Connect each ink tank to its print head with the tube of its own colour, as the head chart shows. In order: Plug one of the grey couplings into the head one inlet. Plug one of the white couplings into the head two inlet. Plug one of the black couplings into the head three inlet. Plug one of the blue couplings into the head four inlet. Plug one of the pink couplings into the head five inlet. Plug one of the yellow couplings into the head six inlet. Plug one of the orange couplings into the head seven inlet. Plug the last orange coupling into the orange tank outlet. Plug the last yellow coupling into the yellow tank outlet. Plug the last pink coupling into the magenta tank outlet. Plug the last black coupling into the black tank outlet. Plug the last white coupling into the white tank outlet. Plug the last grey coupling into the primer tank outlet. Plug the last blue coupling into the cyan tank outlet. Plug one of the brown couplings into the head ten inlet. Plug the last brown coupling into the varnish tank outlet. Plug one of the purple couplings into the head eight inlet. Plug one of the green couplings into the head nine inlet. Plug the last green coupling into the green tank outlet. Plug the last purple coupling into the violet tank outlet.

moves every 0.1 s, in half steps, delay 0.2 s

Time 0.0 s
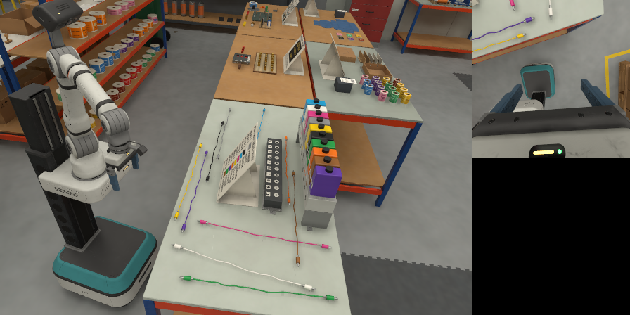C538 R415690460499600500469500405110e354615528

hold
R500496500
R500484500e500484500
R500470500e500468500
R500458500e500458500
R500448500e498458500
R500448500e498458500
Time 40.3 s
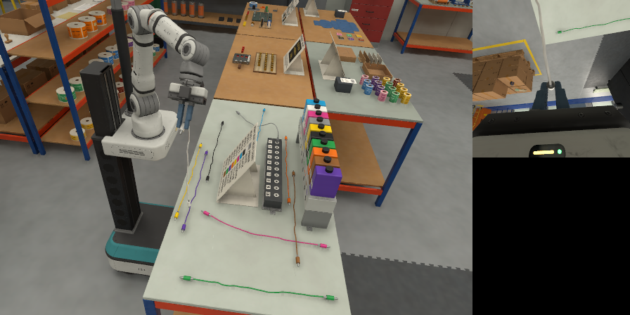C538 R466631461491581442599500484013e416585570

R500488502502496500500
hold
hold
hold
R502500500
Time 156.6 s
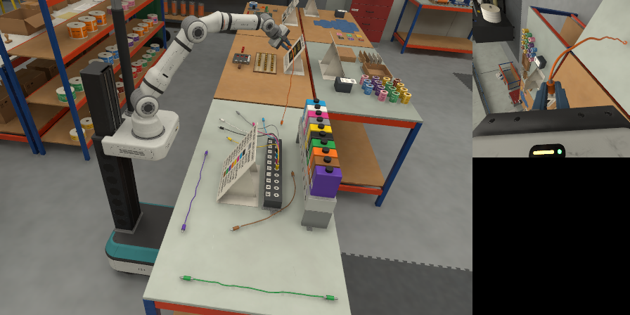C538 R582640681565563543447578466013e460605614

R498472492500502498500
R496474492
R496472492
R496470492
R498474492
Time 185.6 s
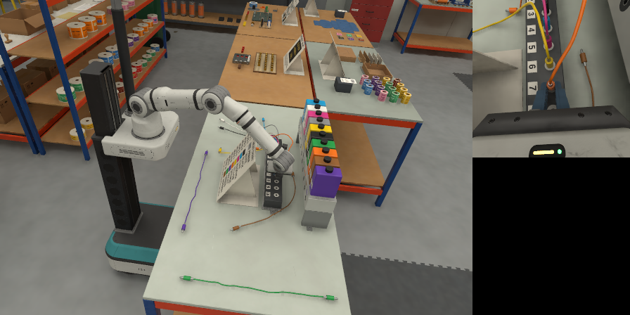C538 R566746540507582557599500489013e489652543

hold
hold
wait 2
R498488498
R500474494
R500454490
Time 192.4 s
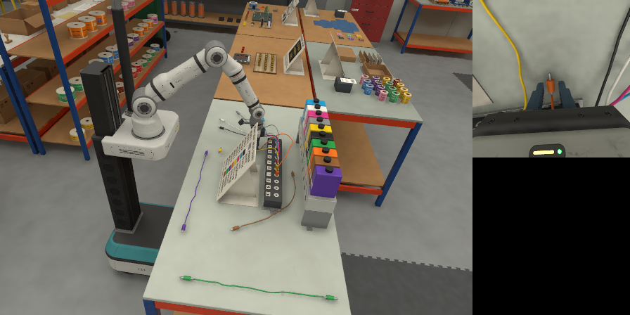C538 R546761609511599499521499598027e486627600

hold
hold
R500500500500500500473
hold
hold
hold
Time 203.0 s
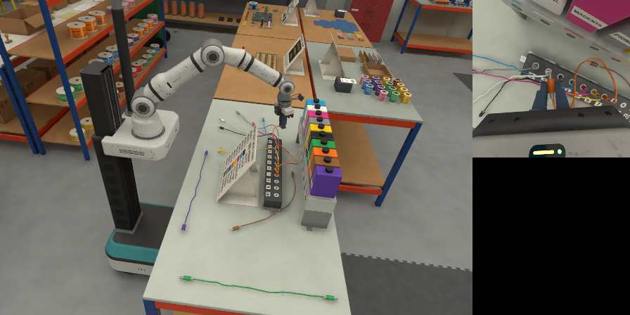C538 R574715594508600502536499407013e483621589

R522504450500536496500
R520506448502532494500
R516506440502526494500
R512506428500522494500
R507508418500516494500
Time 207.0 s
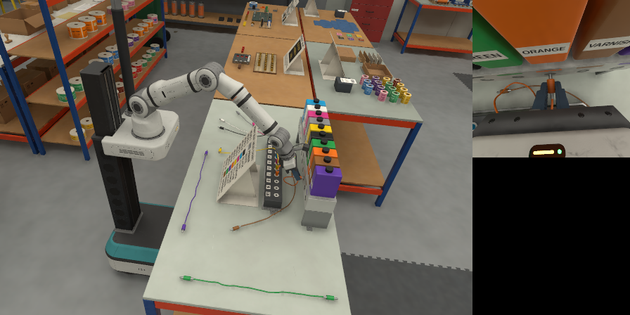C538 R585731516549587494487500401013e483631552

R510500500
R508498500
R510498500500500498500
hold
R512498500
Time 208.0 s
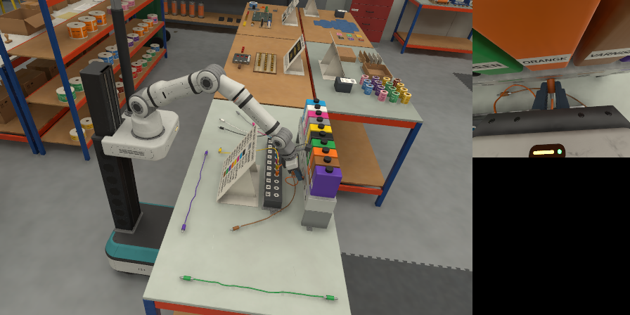C538 R588731516549587494487500401013e484634551

R508500500
R504500500
R500500500
R498500500
hold
hold
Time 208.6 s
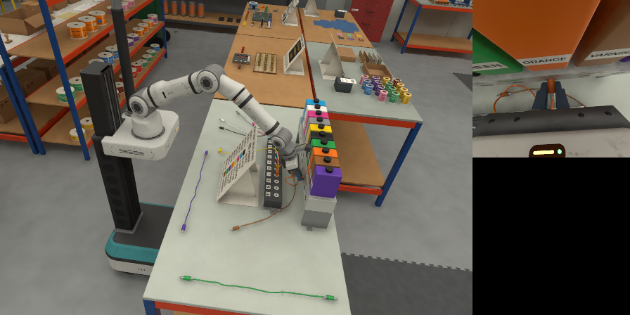C538 R588731516550587494487500401013e484633551

R498500502500500500515
R498500502500500500514
hold
hold
hold
hold
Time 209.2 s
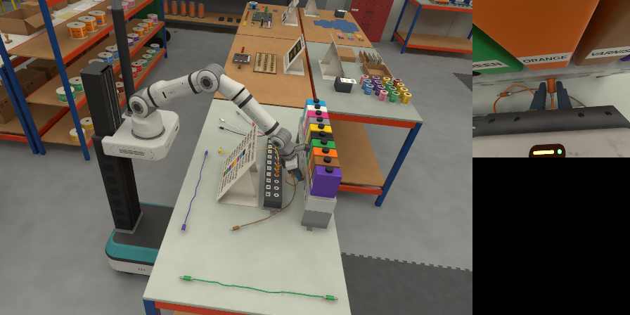C538 R587731516550586494487500401027e484633552

hold
hold
R496488500500500502500
R492476502500500504500
R490454506502498510500
R488436514504496516500
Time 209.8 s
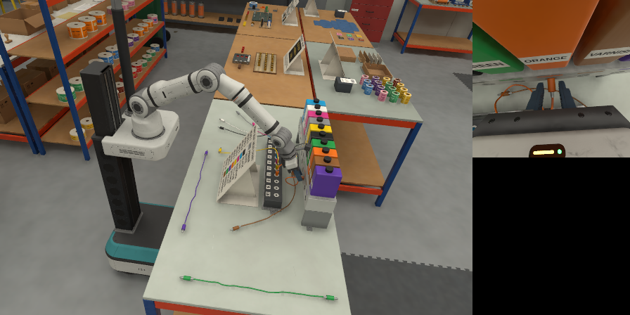C538 R587728516549587494487500401027e483631552

R488420518502492520500
R486414522502492524500
R482412524502494526500
R478414530500494526500
R476426544500494522500
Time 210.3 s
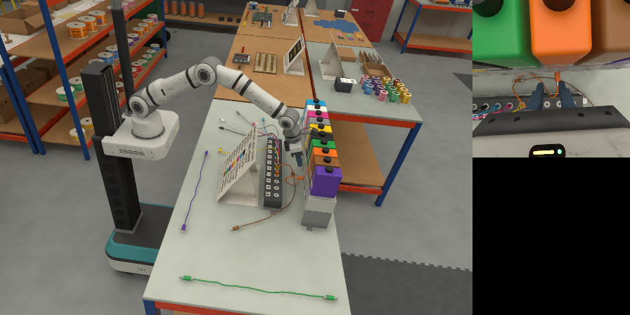C538 R583708521532595498493501400027e481626555

R476444558500496516500
R477460576500496510500
R475470588500496506500
R475474594500494504500
R473476592500494504500
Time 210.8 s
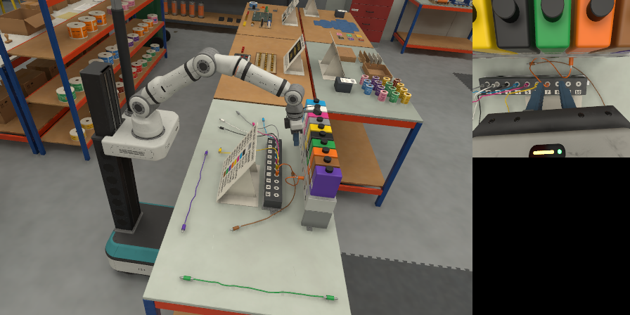C538 R577693539519598499497500400027e477618564

R467478588500496504500
R463480586500496504500
R459480586500494504500
R455484584500494504500
R453492582500494502500
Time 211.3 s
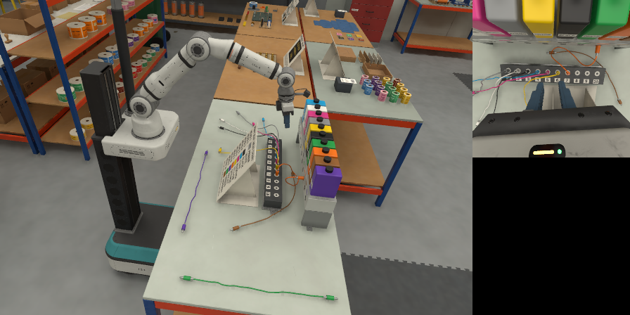C538 R568688563516599499502499400027e469607576

R453500580500492500500
R453510580502490498500
R451518580502490496500
R449524578502488494500
R445524574502488492500
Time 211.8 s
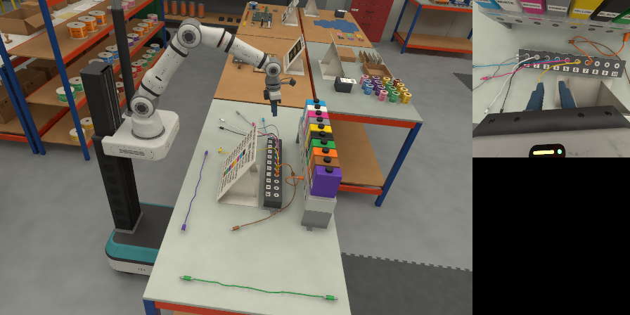C538 R555689585517599501509499400027e458599585

R438526570502490492500
R432528568502490494500
R430528562502488494500
R430526556502488494500
R426524553502490494500
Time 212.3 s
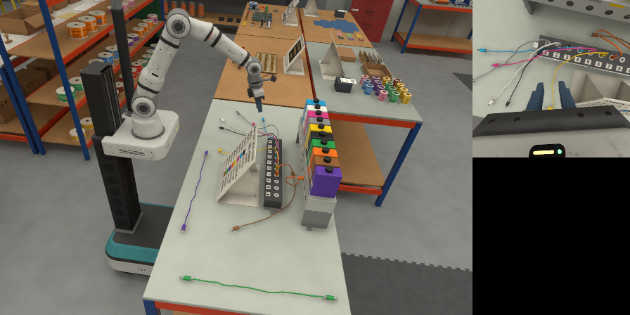C538 R539696605524597504520499402027e445592591

R424524549502490494500
R432526534500490492500
R444530514496490488500
R470532486492488484500
R496532466488488482500
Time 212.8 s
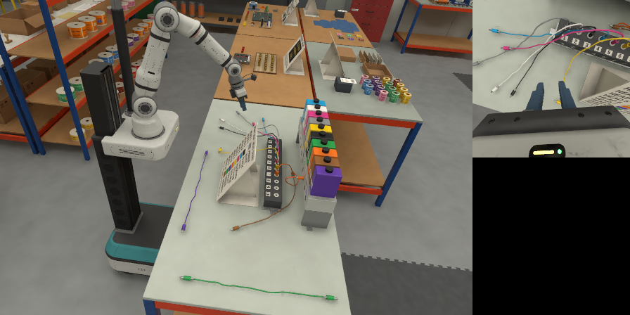C538 R521704615531595506529496404027e433588593

R512532458488486480500
R516532464490480478500
R506530480496476480500
R496530494500474486500
R488526502504476492500
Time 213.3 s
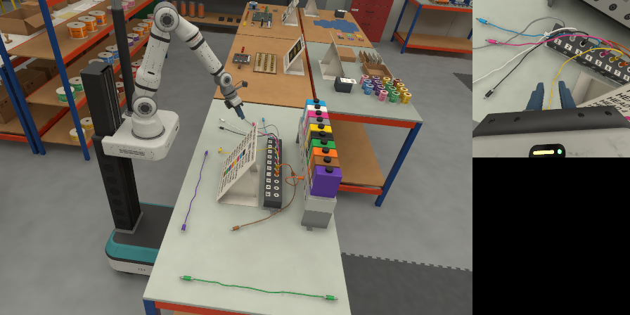C538 R522712607548588504542482411027e436589592

R482524510506478498500
R476522514508480502500
R466524518512478504500
R450530522514474508500
R444532520512472512500
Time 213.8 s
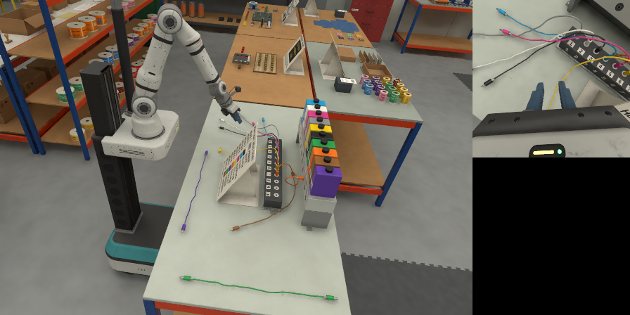C538 R516719610547586520560486421027e439590591

R444532514510470512500
R454534504508468510500
R470536490502468508500
R480538478498466506500
R484538472498466502500
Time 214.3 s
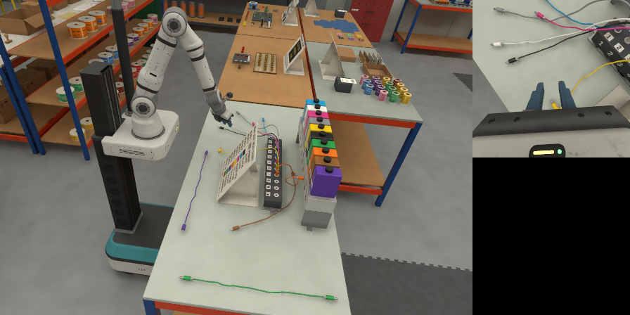C538 R503728612531587538580498440027e446593588

R484538468500464500500
R482540466500464502500
R480542468500466502500
R478542470502468500500
R480546476504474500500
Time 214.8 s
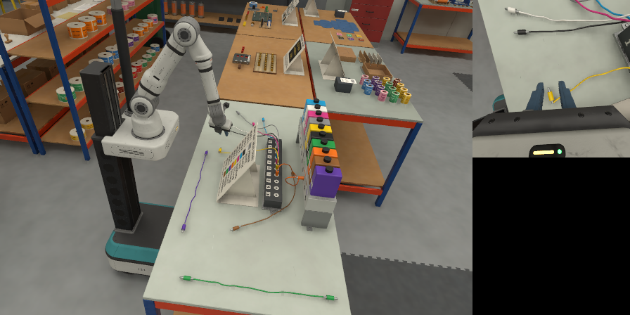C538 R498739604515588546595499470027e459600580

R484552482502482502500
R490548490500490500500
R494536496500496500500
R496520498
hold
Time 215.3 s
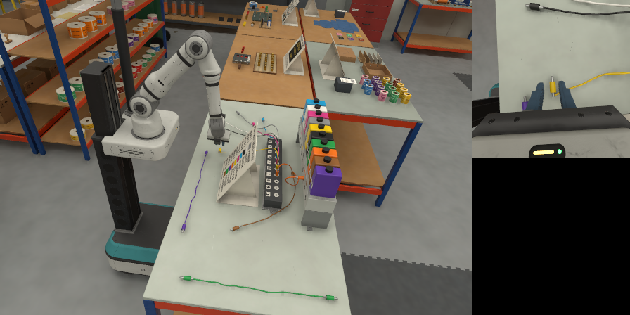C538 R495751600508587549599500484027e469608575

hold
R500500500
R500506500
R502510502
R504518502500502500500
R504526502500504500500
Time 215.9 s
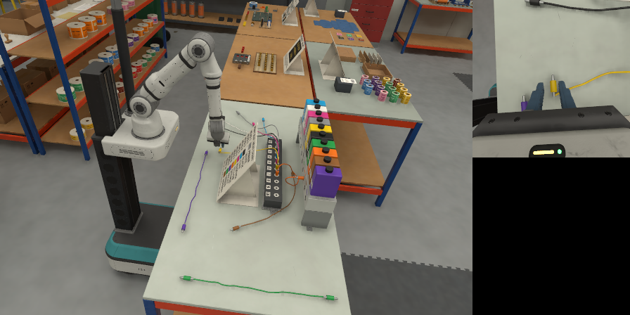C538 R494753600508587549599500484027e473611574

R504528500
R502526500
R500520500
R500514502
hold
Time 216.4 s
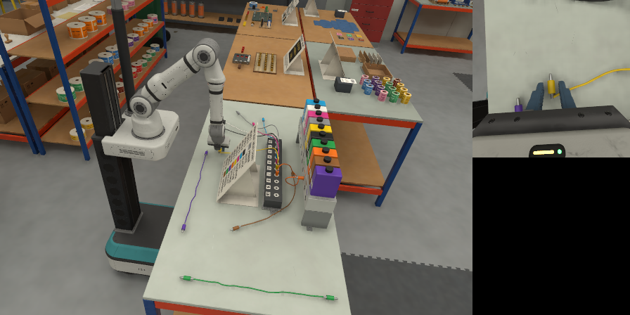C538 R495760600509587549599500483027e478617573

R500502500
hold
hold
R500500500500500500473
hold
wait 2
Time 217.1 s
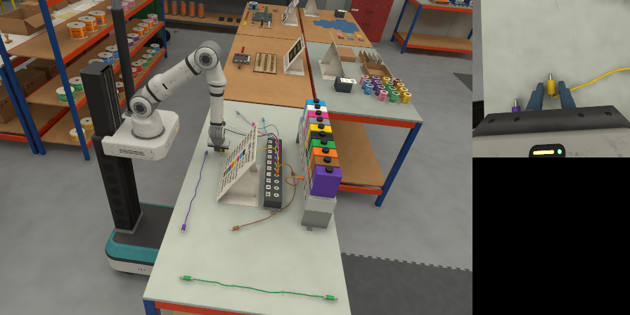C538 R495761600509587549599500483022e479618573

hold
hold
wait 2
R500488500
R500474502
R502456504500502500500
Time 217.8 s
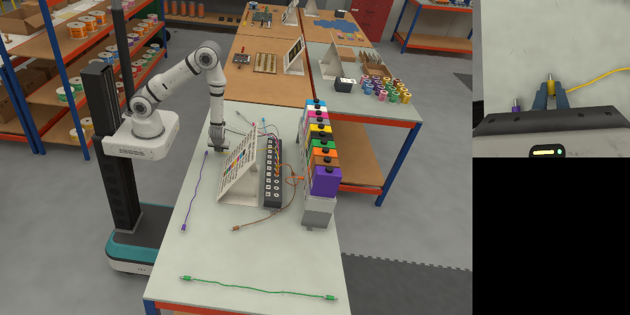C538 R495761600509587549599500483014e479618573

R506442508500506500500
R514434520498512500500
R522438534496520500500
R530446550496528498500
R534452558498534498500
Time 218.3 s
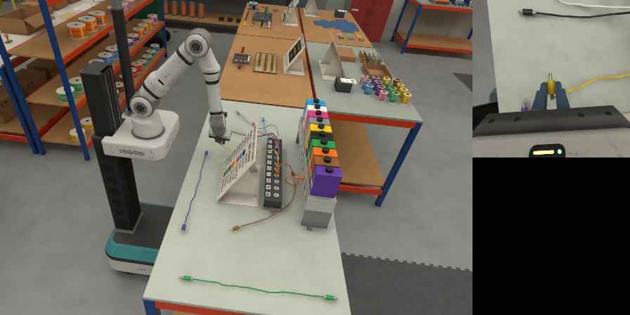C538 R498746605513588546596499474014e466604580

R534454560502534498500
R536458552502534498500
R550464534498532494500
R564468514494530488500
R578474491492530486500
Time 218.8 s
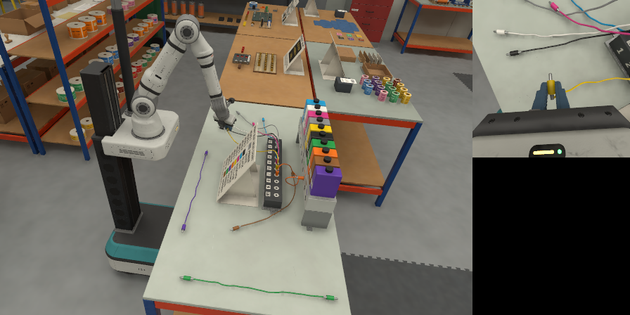C538 R509734618529588538584496445013e455597591

R588478475488528486500
R590480467484530488500
R588478467484532490500
R580474469486534494500
R574472469488534498500
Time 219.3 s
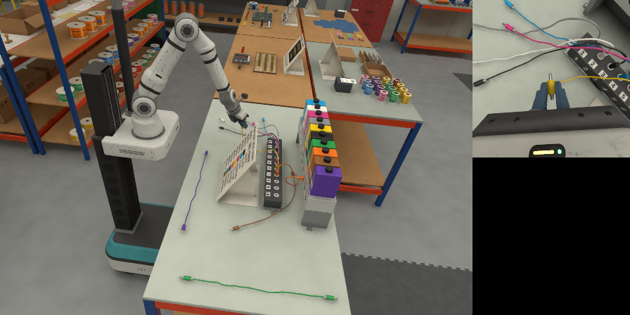C538 R532728612547587517564481425013e456598594

R562470476490534502500
R550470486494532508500
R538472502500530514500
R528474514504530518500
R518476530510526520500
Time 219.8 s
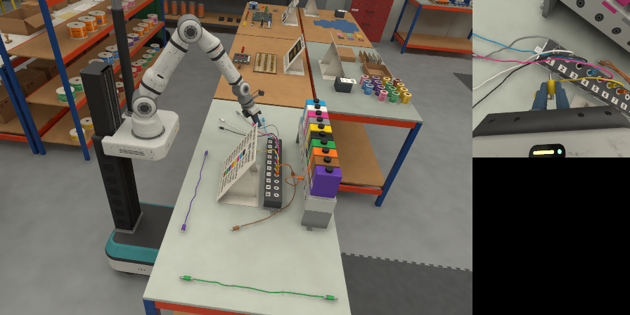C538 R547721607544590497540478411013e459600596

R512474544516522522500
R516476542516518522500
R526482530516516518500
R546488502512516516500
R562490474506518514500
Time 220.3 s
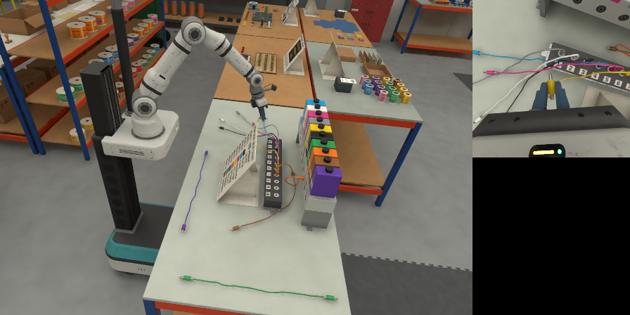C538 R552715617526597502523495403013e463603599

R570496452502520510500
R572500438498520508500
R566500428498520508500
R559504424498520506500
R553508420498518502500
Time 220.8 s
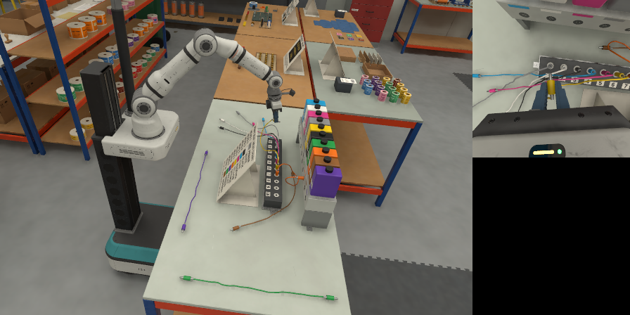C538 R570714603516599500506500400013e477615594

R549512416498516498500
R541516414500514494500
R533520412500512490500
R527524414498510486500
R523530420498508482500
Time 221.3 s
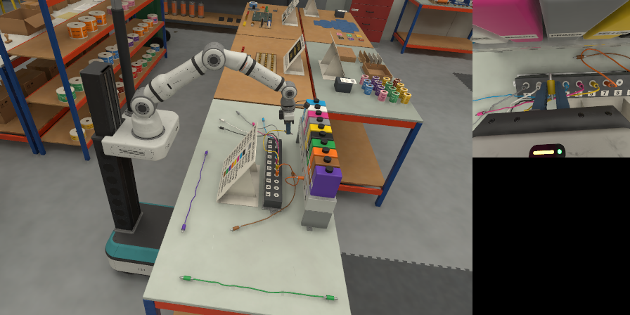C538 R582717580518598498491499400013e485624584

R518536436498504476500
R512540452498502472500
R508536470496502470500
R508532484496500472500
R506522492498500478500
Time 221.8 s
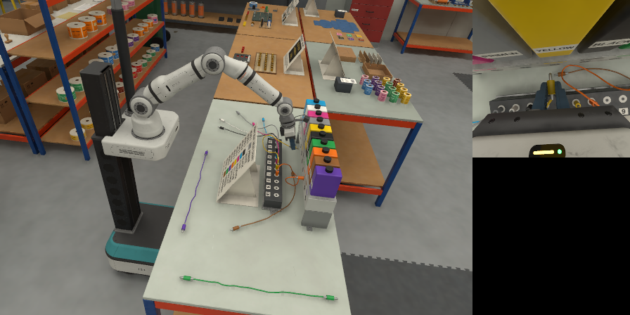C538 R587727564539592494487500401013e485624577

R504514494498500486500
R502506498
R500502500500500498500
hold
R500498500
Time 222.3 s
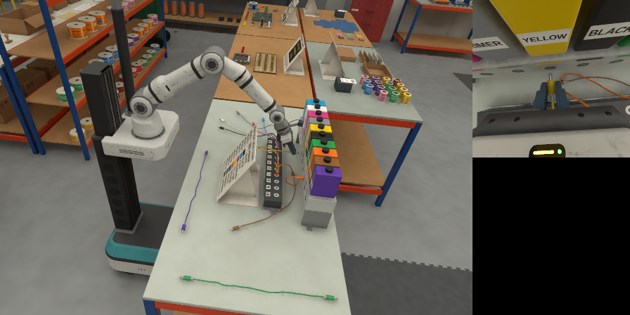C538 R588731563549587493487499401013e485624576

hold
hold
hold
R500500498
R504500498
R506500498
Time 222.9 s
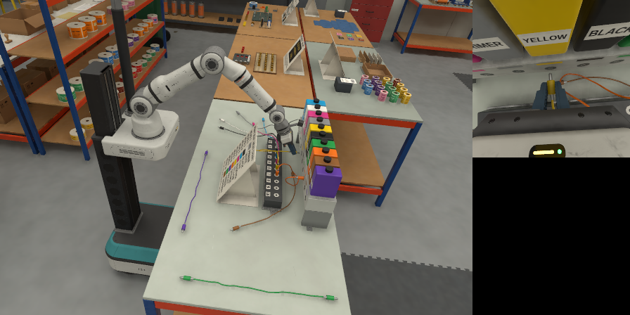C538 R588731563549587493487499401013e485624576

R508500498
R506498498
R504498498
R504500498
R506500500
